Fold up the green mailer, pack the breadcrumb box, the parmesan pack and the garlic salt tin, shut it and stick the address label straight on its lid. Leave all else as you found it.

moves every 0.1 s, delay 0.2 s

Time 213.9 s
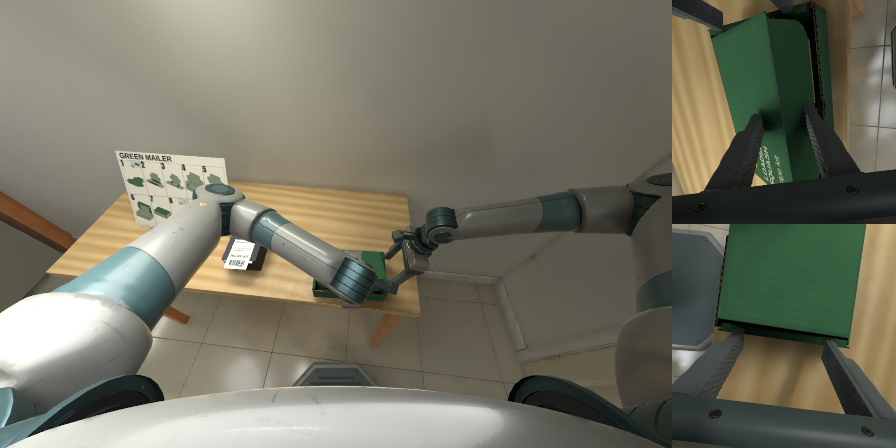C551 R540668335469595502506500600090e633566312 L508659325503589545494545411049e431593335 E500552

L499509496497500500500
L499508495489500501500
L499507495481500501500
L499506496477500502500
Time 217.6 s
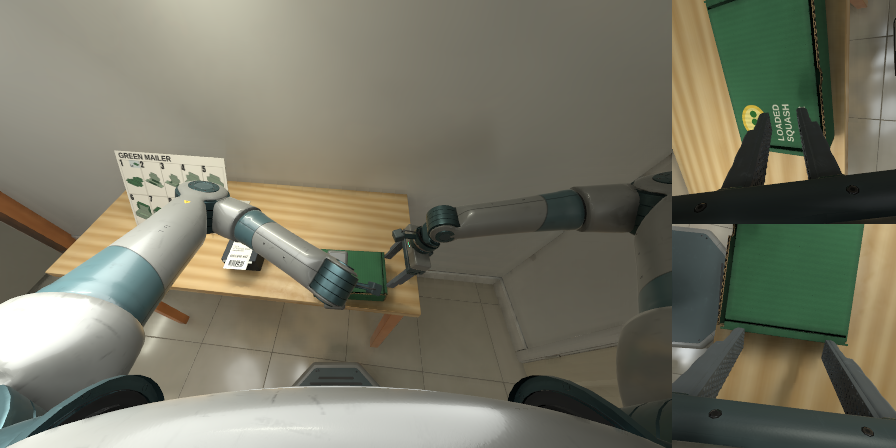C551 R540666334470595502506500600090e633565311 L499657324503588546494547412030e423591335 E500552

Le489535479
R500495499499503500460 L497499500504500500500e491530481
R501486500497510499460 L494498502510500499500
R501479501495516498462 L490496503516500499500
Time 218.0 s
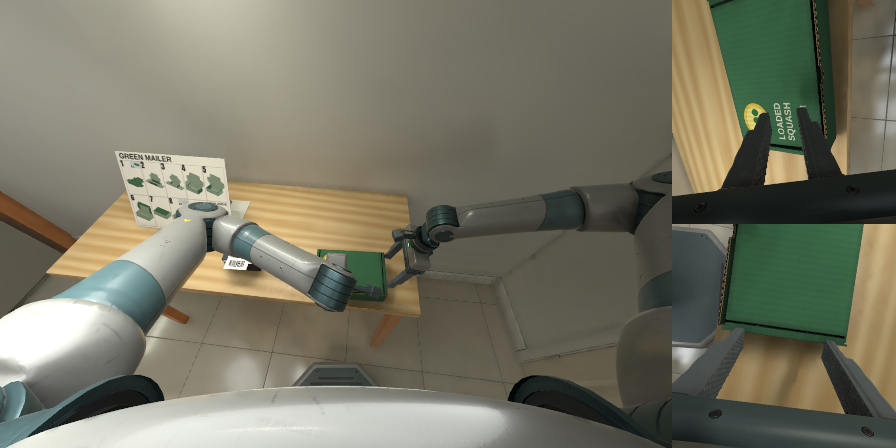C551 R540667334471596502506500600090e633564312 L498657325503588548494548413030e420601329 E500552

R502474502494520497500 L488495504519500498500
R499476503494521497500 L481495504520500498500
R495481505495523497500 L469498504520500498500
R490488504495523497500 L460500503519501499500e472496496
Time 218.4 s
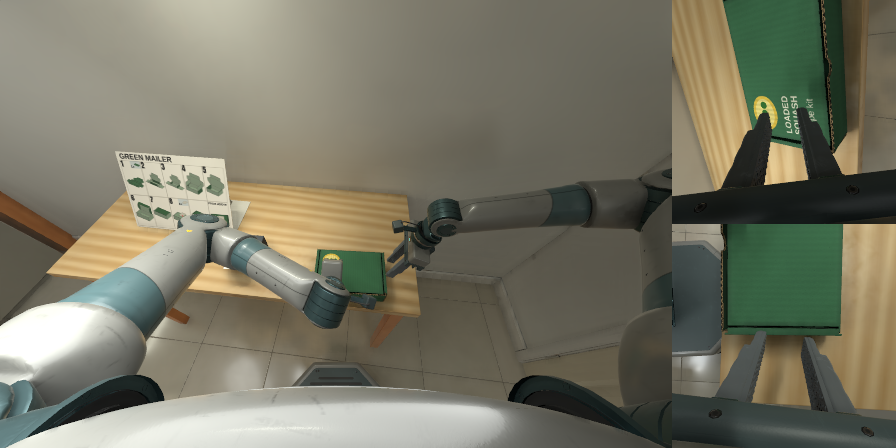C551 R541661334473596502522504598042e633563311 L496656326504579561495561421030e419607325 E500552

R488492504496522497500 L455501503518501499500e456510481
R487493504496521497500e486500514 L455500502517500499500e447519468
R488494505496521497500 L452501502517500499500e437526455
R487493505496522498500 L450501502519500498500e433521449
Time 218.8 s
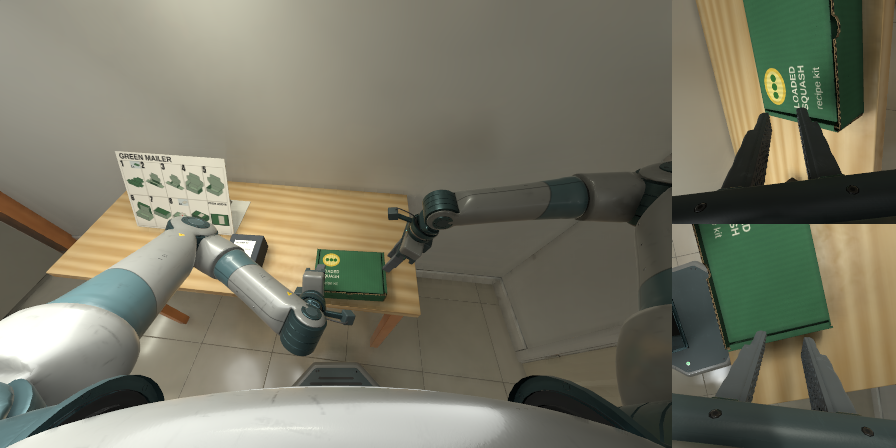C551 R538656336477597503547509588042e631561314 L483656328506564577495577436030e407610320 E500552

R486493505496523498500 L448502502520500498500e430516445
R486493505496524497500 L447501501520500499500e429510441
R486493505496524497500 L445502499516500499500e429502437
R486493505496524497500 L443502496513501500500e429493437
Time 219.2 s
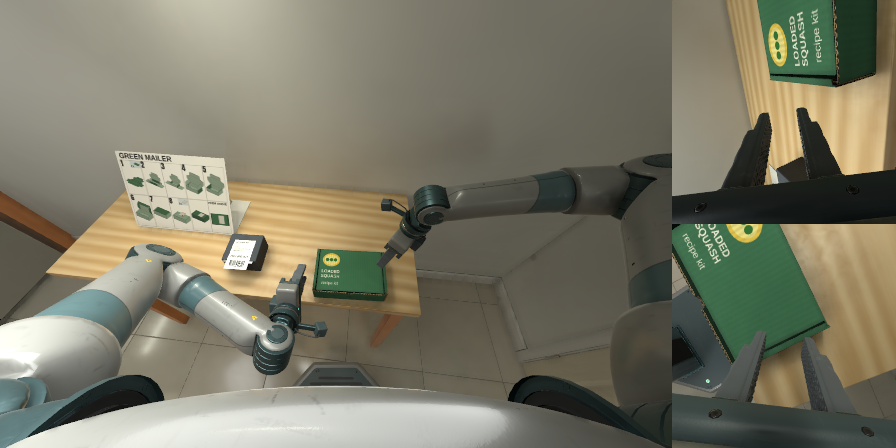C551 R535655338479598504564511576042e628561317 L470657329506550586497587450030e392615308 E500552

R486493505496524497500 L441503495510501500500
R487493504496525497500 L440503494508501500500
R487492505496525497500 L441503494507501499500
R487493505496525497500 L442503494506500499500e453463467
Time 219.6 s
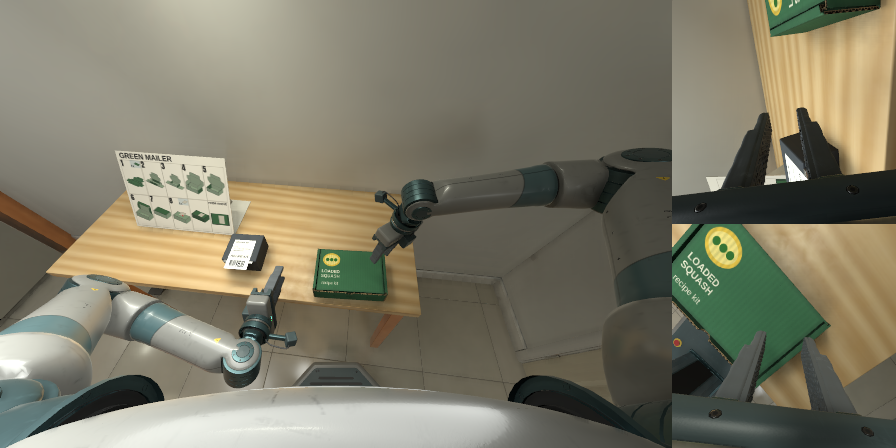C551 R531653340484599504582511556042e622562322 L452658328507538592497593463030e371614290 E500552

R487493504496524498500 L445504494505500500500
R486493504496524498500 L449505494503500500500
R487493504496524498500e480498513 L451505495
R487493504496524497500 L453505496e472466477
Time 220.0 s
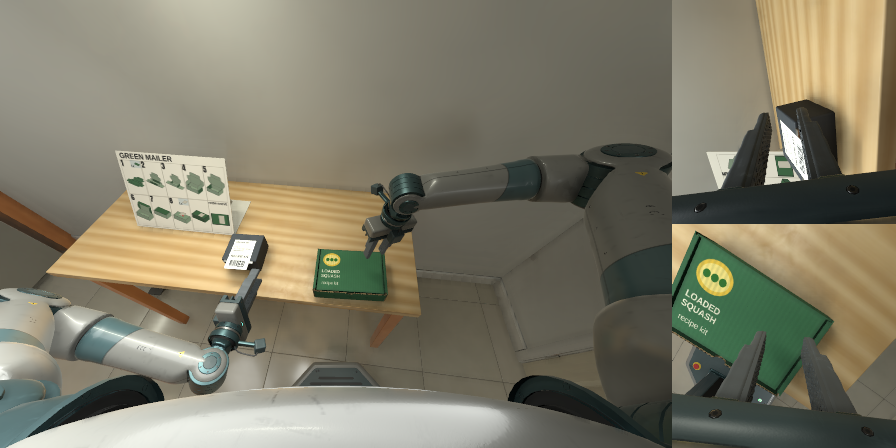C551 R527651342488599504594511532042e617562326 L435659327507532595498595468030e356604278 E500552

R487492504496524497500 L453505496
R488492504496523497500 L456504497
R491495503497517498500 L468504496
R495497501 L482502497
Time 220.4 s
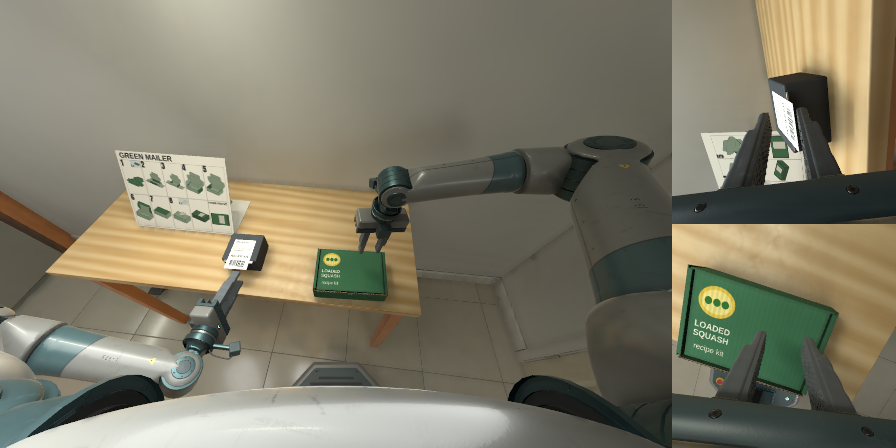C551 R522649343492600502599508506042e611561330 L420661326507531595498595469030e346594270 E500552

hold
L499499499
hold
hold
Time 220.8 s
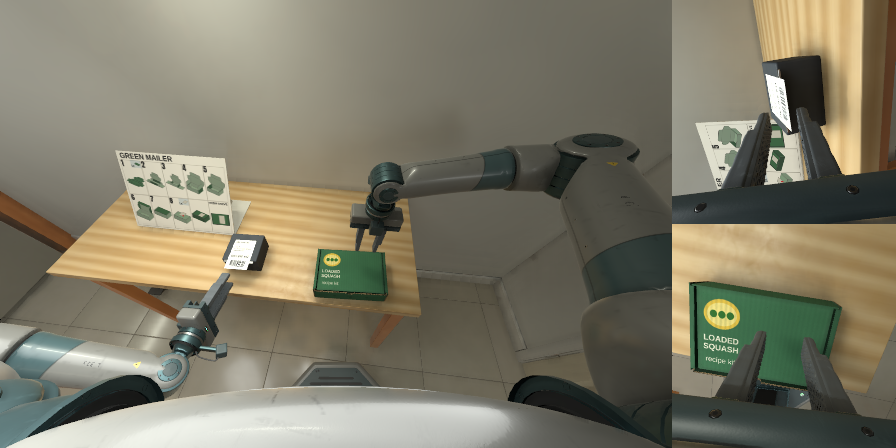C551 R521648344493600501600507494042e607561332 L414662325508531595498595469030e343589265 E500552

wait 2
R502499499
L502498499
hold
R502499498
hold
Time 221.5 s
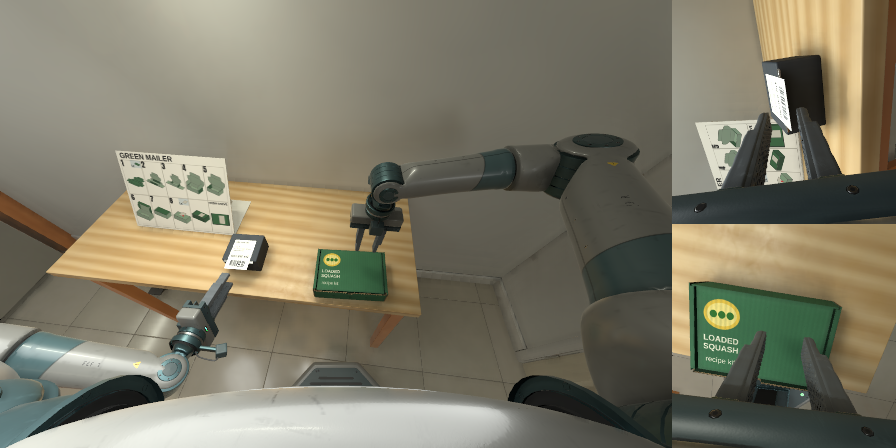C551 R521648344493600501600507494042e607561332 L414662325507531595498595469030e343588265 E500552

hold
hold
L501502505506500500492
L502505510512500499500
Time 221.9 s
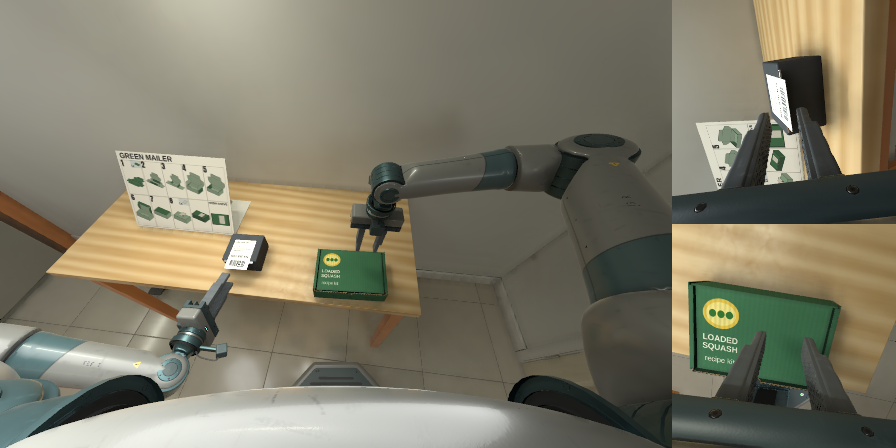C551 R521648344493600501600507494042e607561332 L414662325507531595498595469030e343588265 E500552

L502508514517500499500e518528514
L502509515518500499500
L502509515519500499500
R501500499 L503508514518499498500
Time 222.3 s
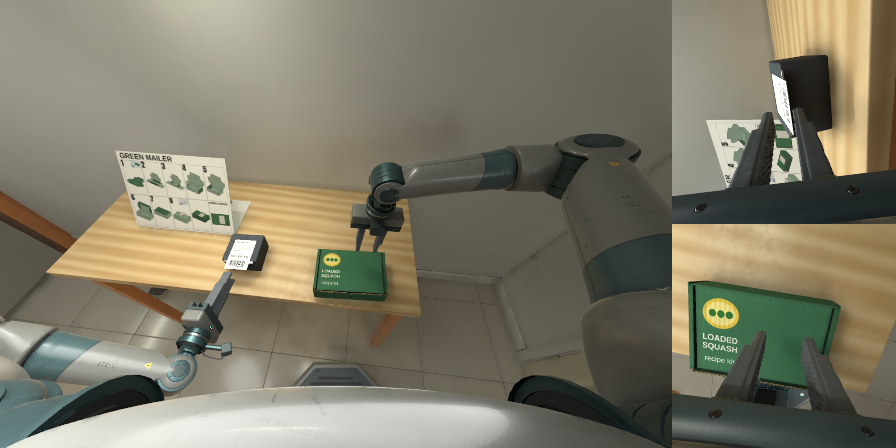C551 R521648344493600501600507494042e607561332 L414664329508517598499599483022e347595268 E500552

L503506510514499499500
hold
L501500501503500500500
hold
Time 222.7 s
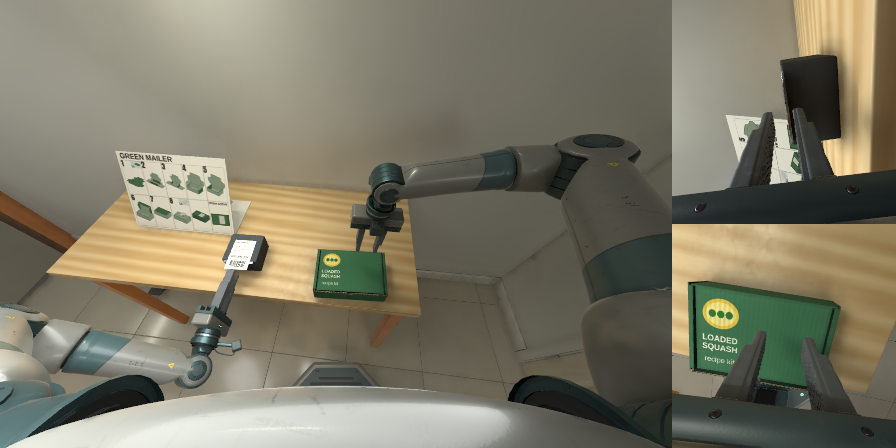C551 R521648344493600501600507494042e607561332 L414666332507502600500600498022e352603271 E500552

L500499499
hold
L501499501500500500494
L501500508
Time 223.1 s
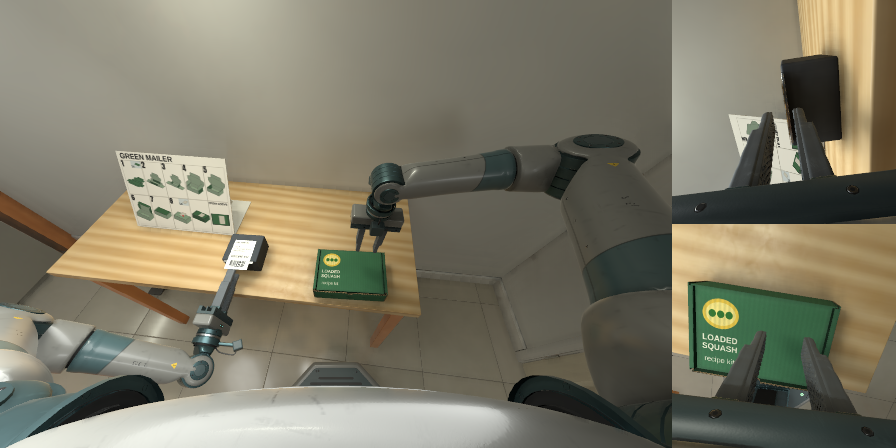C551 R521648344493600501600507494042e607561332 L415667333508500600500600500022e352604271 E500552

L501500516
L501500521
L502499520e503498512
L501499513
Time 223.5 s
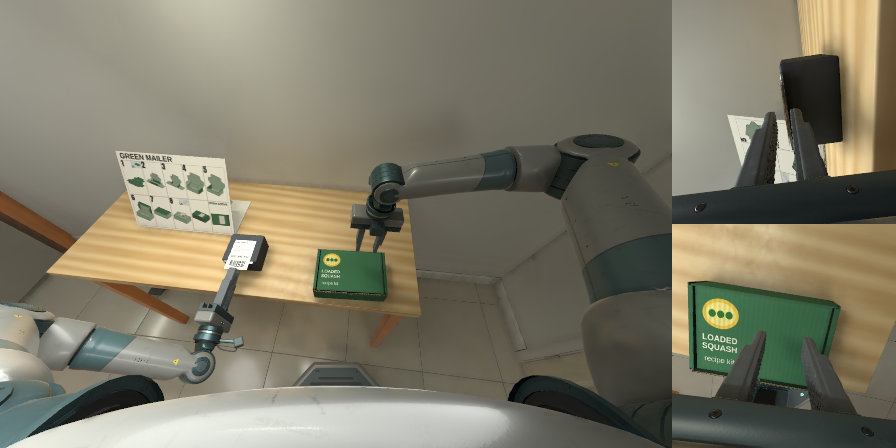C551 R521648344493600501600507494042e607561332 L414667336507500600500600500016e353604272 E500552

L501499507
L501499502
hold
hold
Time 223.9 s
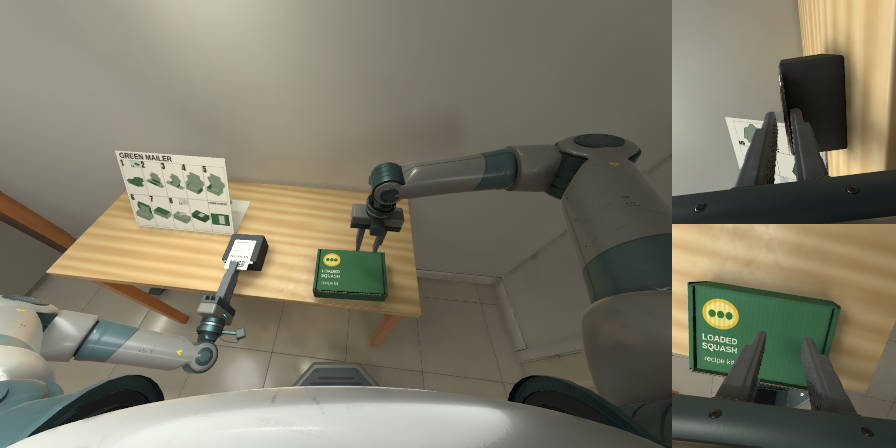C551 R521648344493600501600507494042e607561332 L415667340507500600500600500016e353603274 E500552

L501499499500500500484
hold
hold
hold
hold
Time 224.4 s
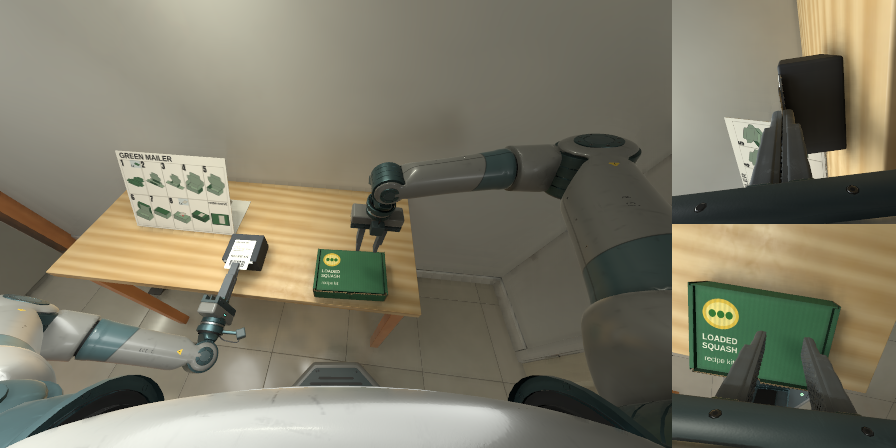C551 R521648344493600501600507494042e608561332 L415667340507500600500600500000e353603274 E500552

hold
L500497499499500500500
L500495499498500500500
L501493498497500501500
L501492498496500501500
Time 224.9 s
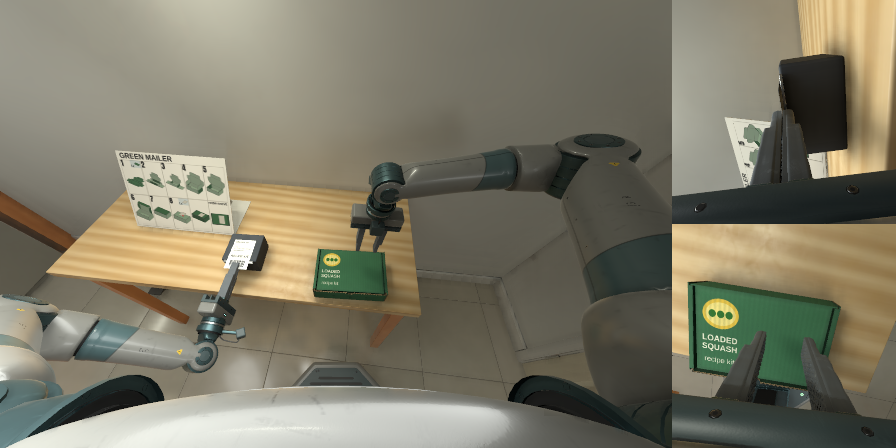C551 R521648344493600501600507494042e607561332 L415666340507501600500600499000e353602274 E500552

L501492497496500501500
L500493498496500500500
L501495498497500500500
hold
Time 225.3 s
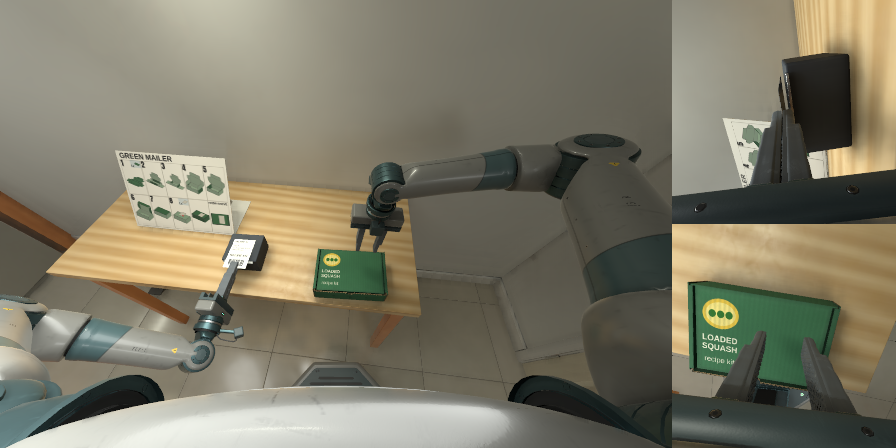C551 R521648344493600501600507494042e607561332 L415664340507505600500600495000e351600274 E500552

hold
hold
hold
R499500500500500500504 L505494496
R498501501 L510490494499500500500
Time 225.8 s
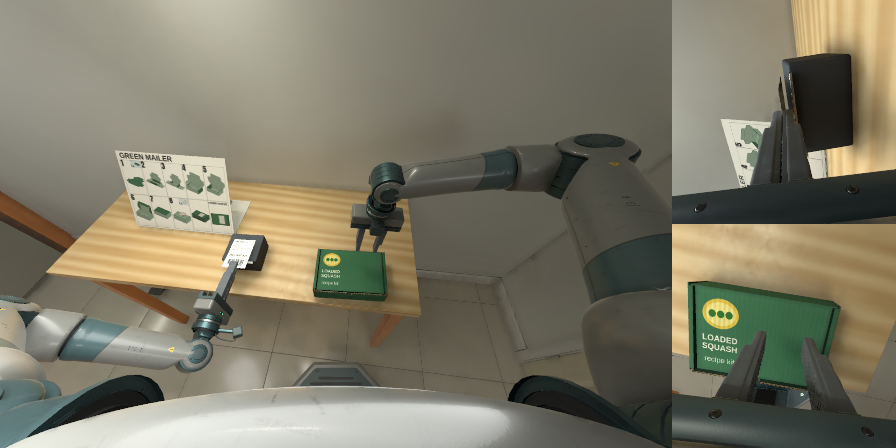C551 R521648344493600501600507494042e607561332 L415664340507507599500600493000e350599273 E500552

R497503502500500499500 L515486491
R497503502 L520485491498500500500
R497504501500500498500 L534488491e512513511
R497504502 L549492492
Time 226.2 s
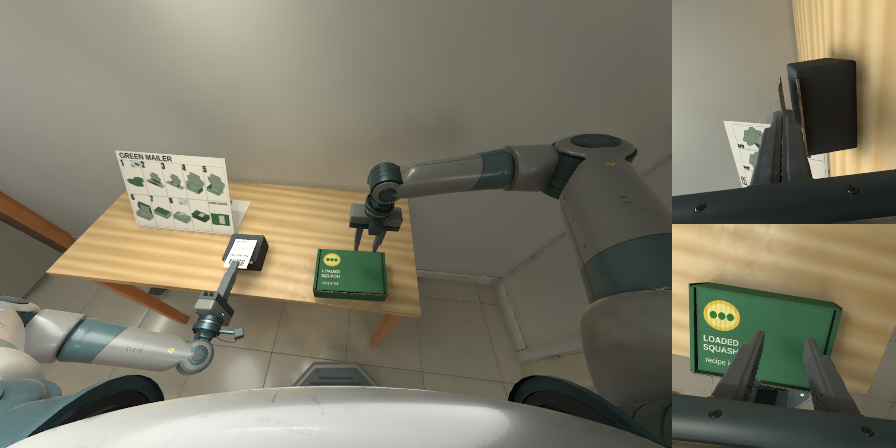C551 R520648344494600500600506494046e607562332 L417661338507508599500600492000e350598273 E500552

R497504502500500498500 L562496492
R498503502 L569497492e543542524
R498503502500500498500 L571496492
R498503501 L571495492499500500500e548546512
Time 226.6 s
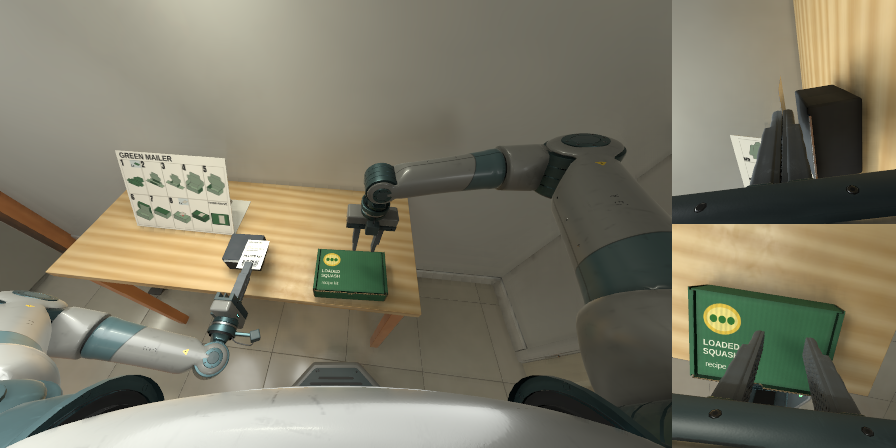C551 R519650345496600500600504494046e604562333 L432659336507509599500600491000e355604277 E500552

R497503502 L570495492
R496503502500500499500 L569496491
R496503502500500498500 L569497490499500500500e553546496
R496503502 L569499490
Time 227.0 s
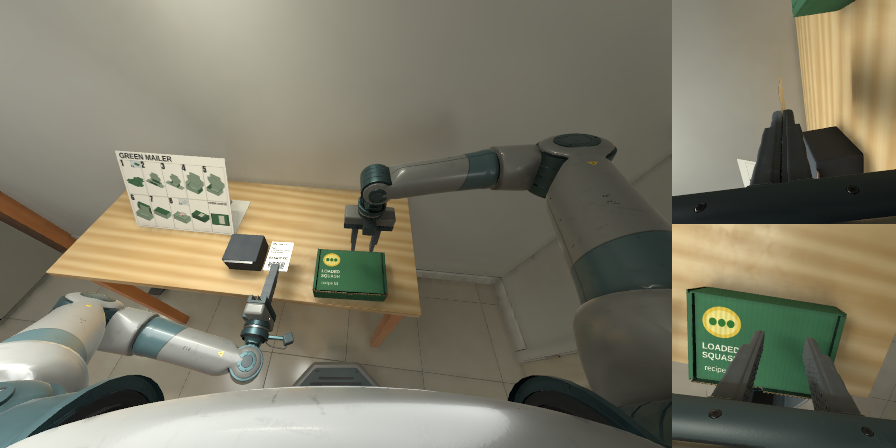C551 R518651346497600500600503494046e601563334 L456658334507510599500599490000e373622282 E500552

R496503502 L569500489499500500500e557546482
R496503501500500499500 L569501488499500500500
L570502487
L569502487499500500500e563536480
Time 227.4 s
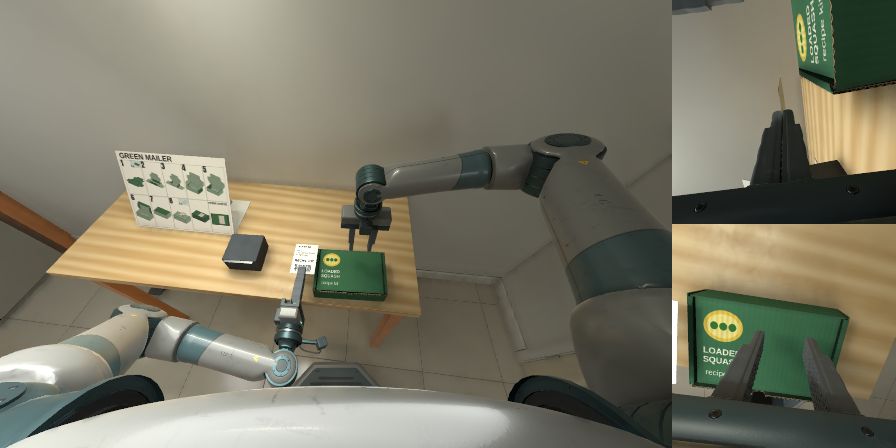C551 R516652347499600500600501494046e599563335 L474658331507511599500599489000e386632280 E500552

L569502488499500500500
L567503488498500500500
L557503490
L546503493
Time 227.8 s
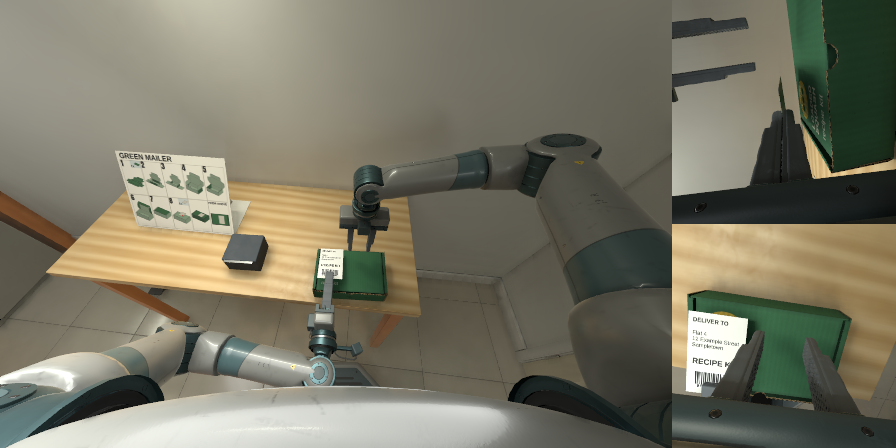C551 R516653347499600500600501494046e597564336 L498659327506512599500599488000e410647273 E500552

R500499500 L535503496
L529503497499501500500
L519502498
hold
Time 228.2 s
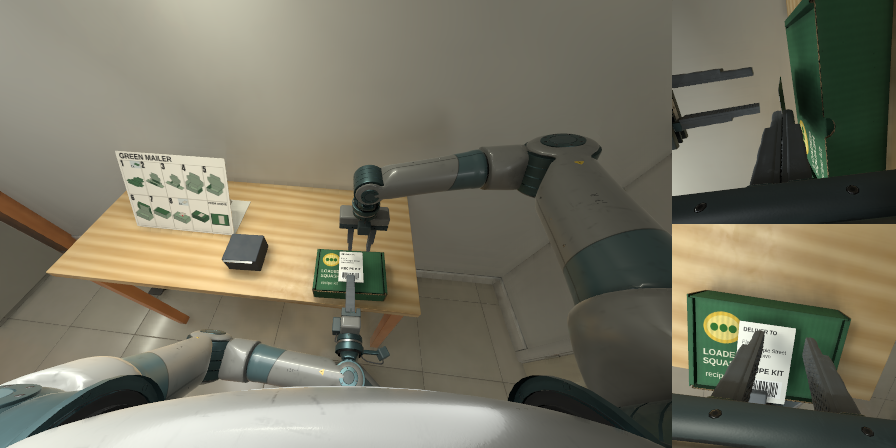C551 R516653347499600500600501494046e597564336 L511660326506513599499599487000e423650271 E500552

L504500499
hold
hold
hold
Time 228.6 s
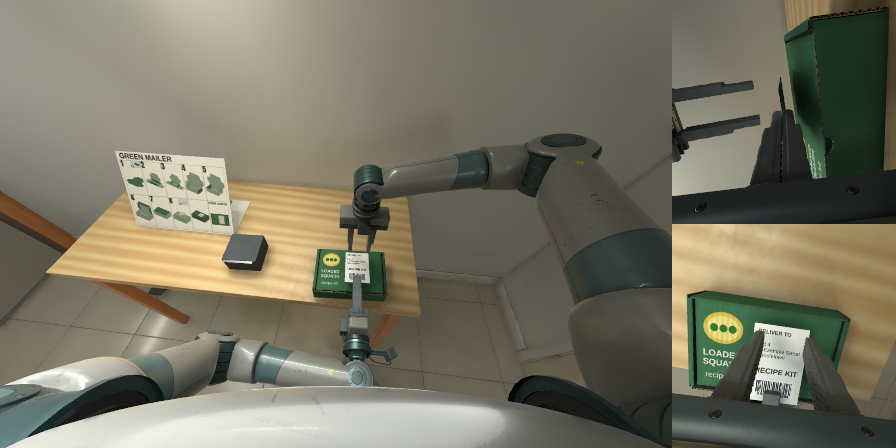C551 R516653347499600500600501494046e597564336 L514661326506514599499599486000e426650270 E500552

hold
hold
R498499499 L499499499e500499504
L498500499
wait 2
L499499499
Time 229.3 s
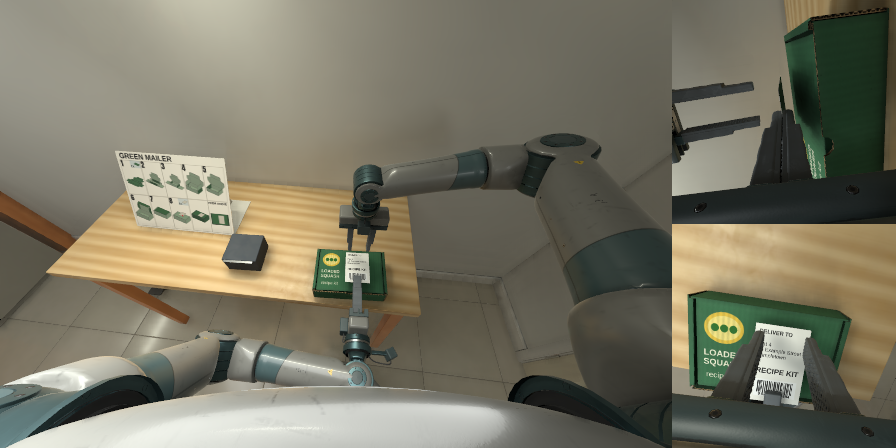C551 R516653347499600500600501494046e597564336 L514661326506514599499599486000e426650271 E500552

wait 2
R499506500 L500502499
R499512502 L500505500
R499518504 L500508500
R499520506 L500509501500499500500
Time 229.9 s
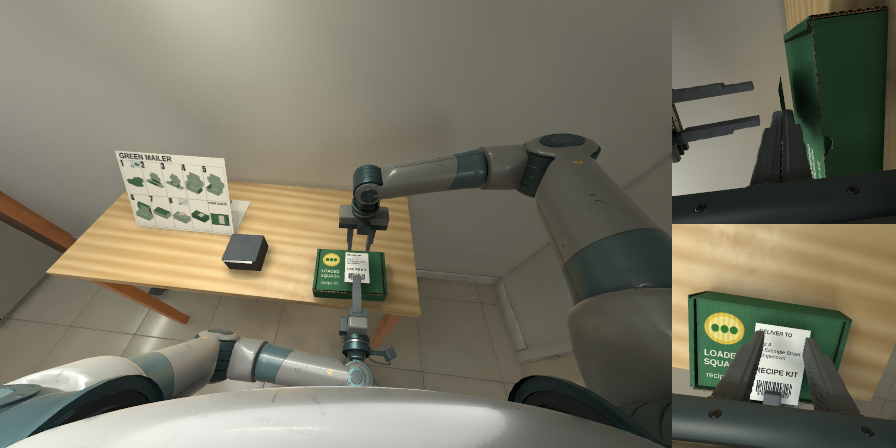C551 R515653348499600500600501494046e597564336 L514661326506514599499599486000e425650271 E500552

R499520506 L500508500
R499520505 L500506500
R499518503
R499516502 L499502499
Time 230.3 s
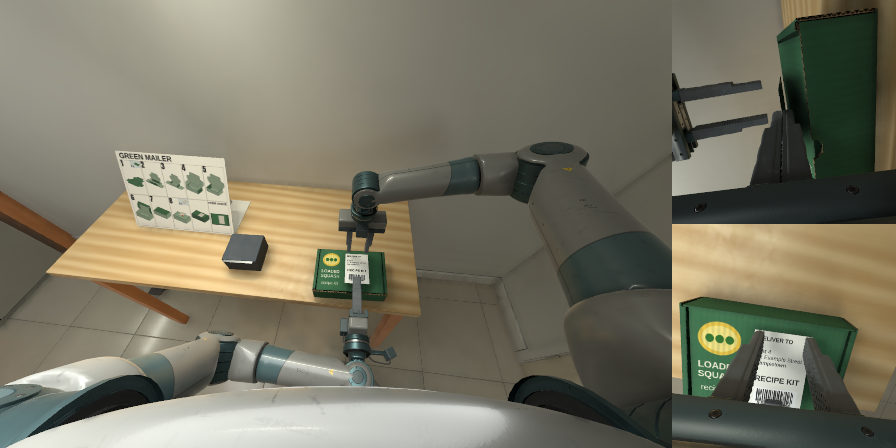C551 R515660350499600500600501494046e595569336 L514664326506514599499599486000e426651270 E500552

R499514500
R499512500 L499501499
R499510499
R500508499
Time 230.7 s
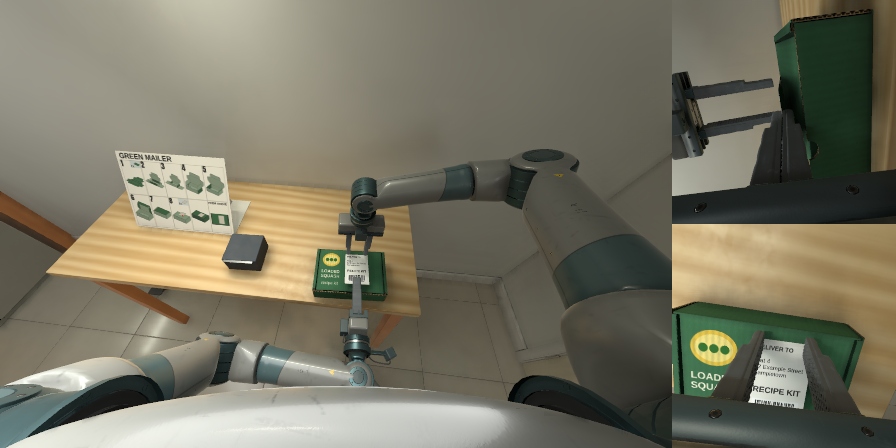C551 R515665350499600500600501494046e595571335 L514665326506514599499599486000e426651270 E500552

R500507499
R500505499
hold
hold
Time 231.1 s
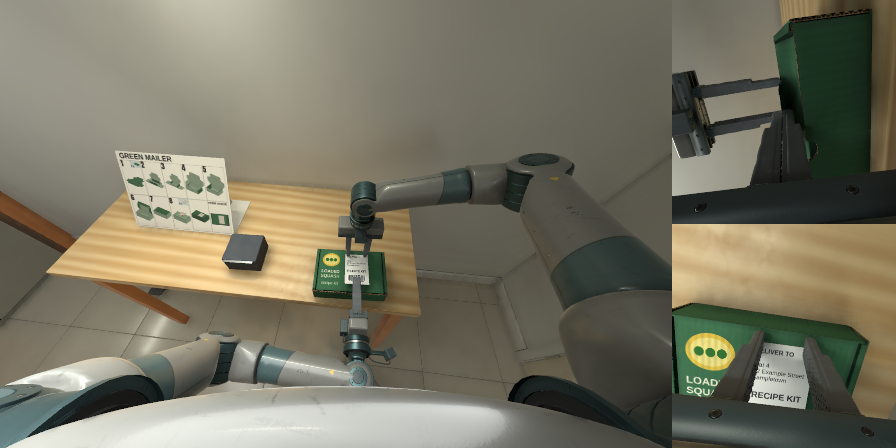C551 R515668350499600500600501494046e594573335 L514665326506514599499599486000e426651270 E500552

R500503500 L500499499500500500514
L500499499500500500509
hold
L500500496
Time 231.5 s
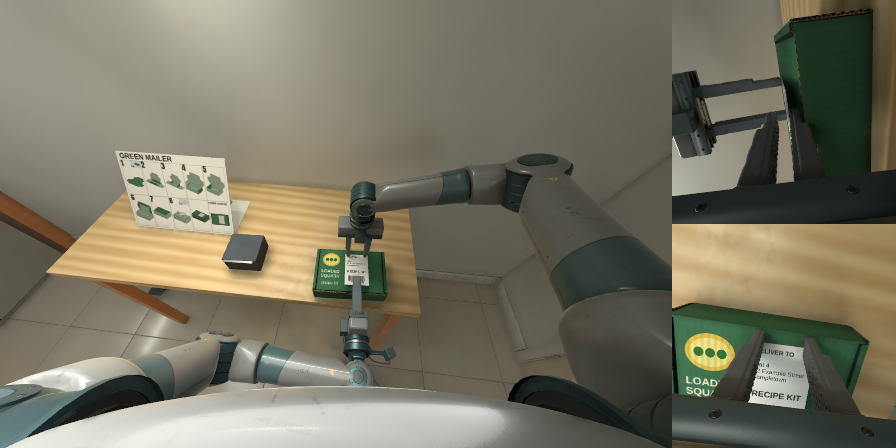C551 R515668351500600500600500494046e594573335 L514665327506514599499599486013e426651270 E500552

L499499494
L499499491
L499499490
R500503499 L499499490
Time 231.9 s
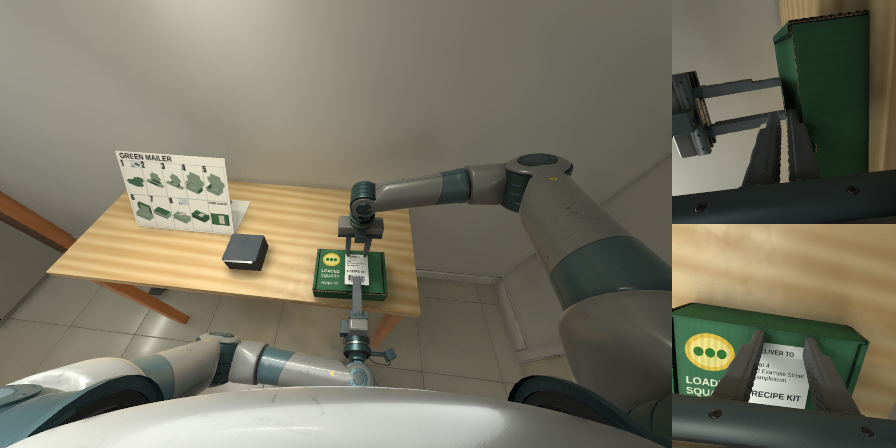C551 R515668351500600499600500495046e594573335 L514665325506514599499599486008e426651270 E500552

L499499490e500500499
L499499490
L499499489
L499498483e498504484
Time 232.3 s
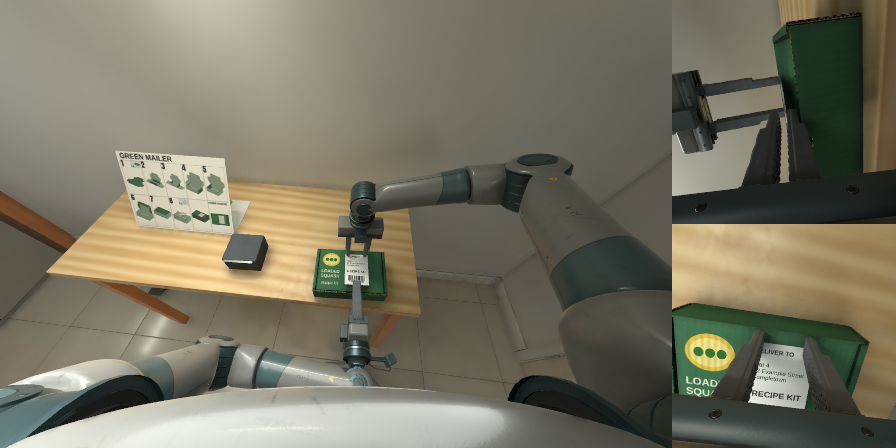C551 R515668351500600500600500495046e594573335 L513665322506514599499599486008e426651268 E500552

L498497476e497507472
L497497470
L497496469
L498497476
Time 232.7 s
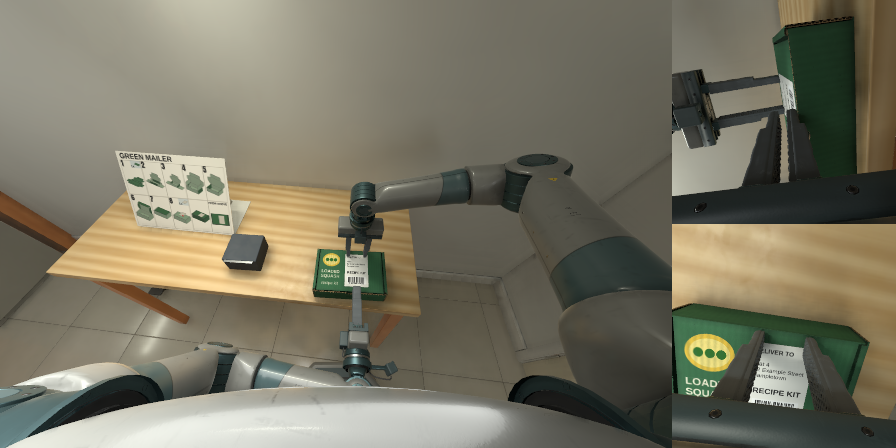C551 R515668351500600500600500494046e594574335 L513664316506514599499599486008e426653262 E500552

R499502499500500500500
hold
hold
hold
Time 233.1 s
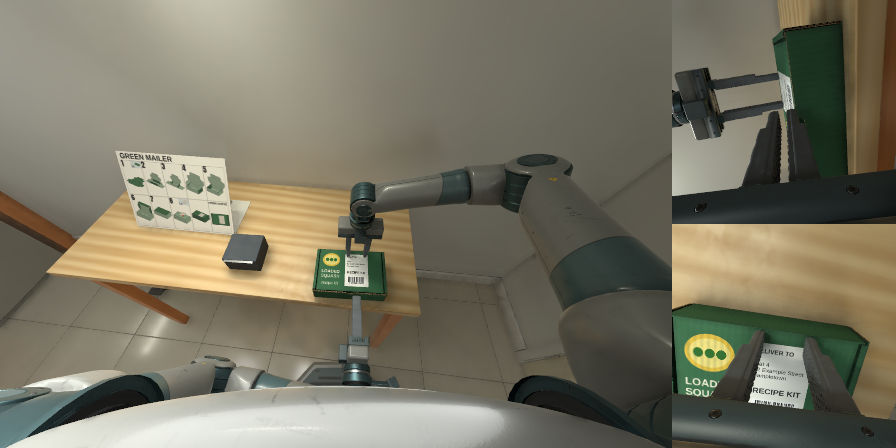C551 R515668351500600500600500494046e594574336 L513664311506514599499599486008e425654258 E500552

R500504499
R500506499
hold
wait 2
R500505499
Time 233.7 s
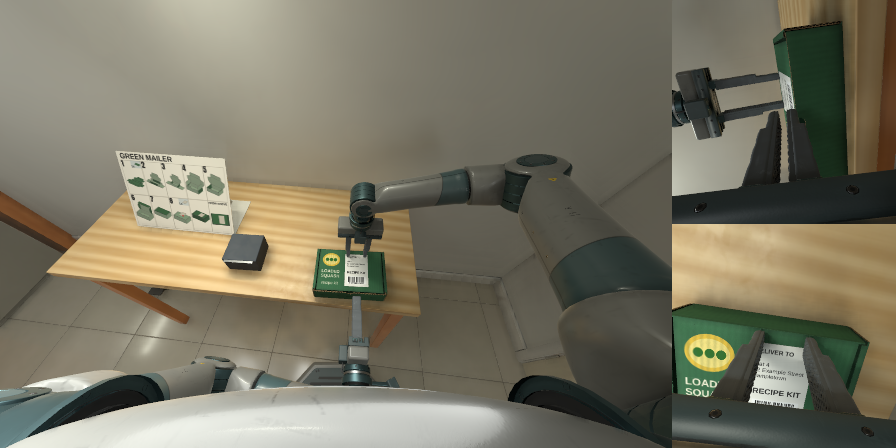C551 R515668351500600501600500494046e594574336 L513664311506514599499599486008e425654258 E500552

R500499498e500496501
R500492495500500500463
R499489484
R498487471
R497493460
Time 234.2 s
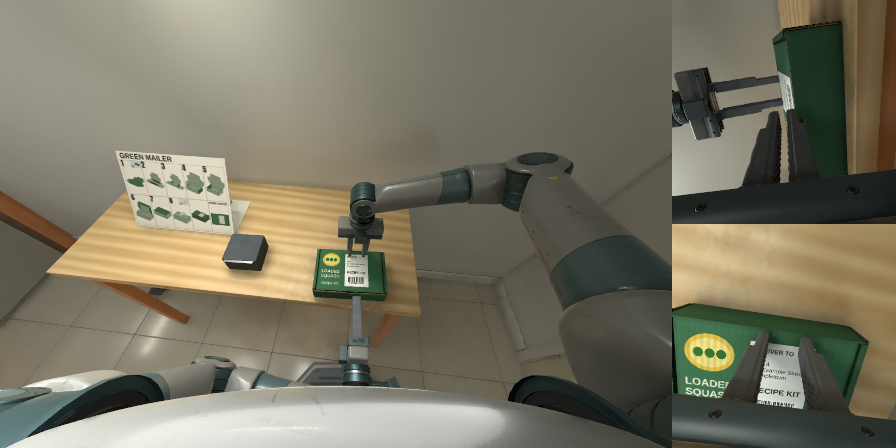C551 R515667349500600500600500494007e594572335 L513664310506514599499599486008e425654257 E500552

R497501457
R497507467
R498510480
R499511492
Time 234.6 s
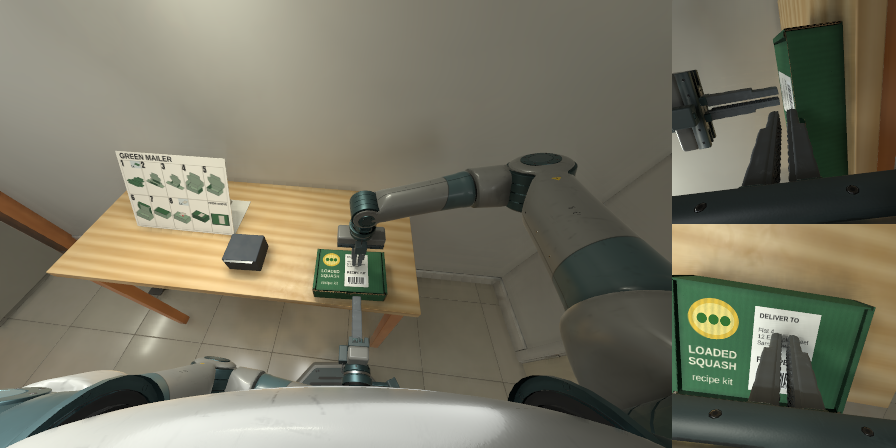C551 R514666338500600501600500494007e595574335 L513664310506514599499599486008e425654257 E500552

R500510497
R500508498
hold
hold
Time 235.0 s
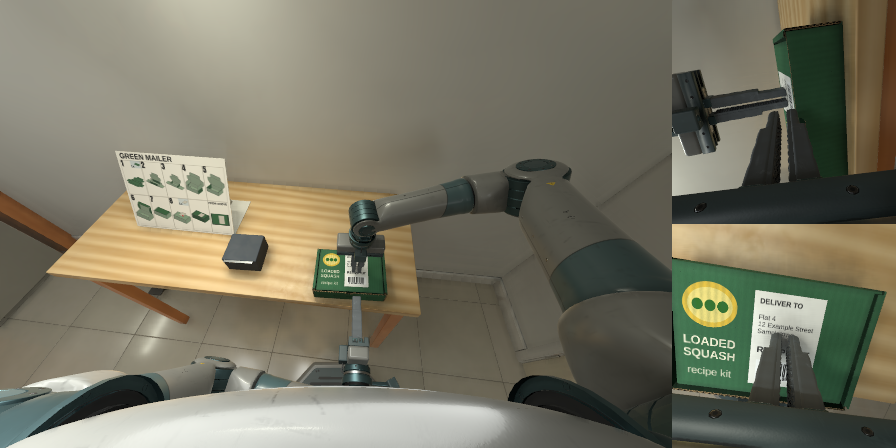C551 R514668336500600501600500494007e595576334 L513664310506514599499599486008e425654257 E500552

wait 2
R500504498
R500498498e500496501
R500492496499500500539
R499488487
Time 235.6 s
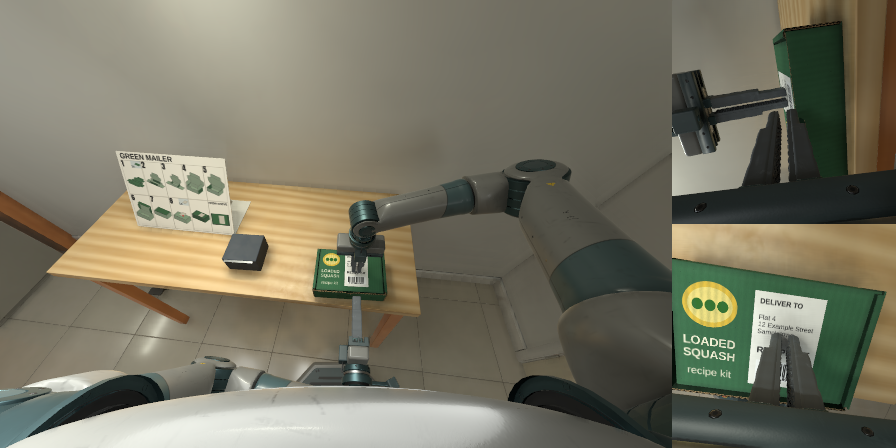C551 R514669337500600501600500494007e595576335 L513664311506514599499599486008e425654258 E500552

R498487477
R497493470
R498501469
R498508477
